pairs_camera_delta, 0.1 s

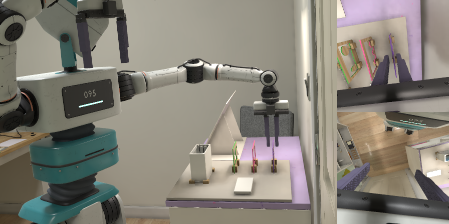R -170 -141 1144, 9 98 18, 61 -19 77, 128. L 408 122 1616, 9 98 17, 96 -4 -27, 21. Base. Camera 1396, -9 -98 -18

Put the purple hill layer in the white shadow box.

L: position x=+0 y=+0 z=+0 grip=-17
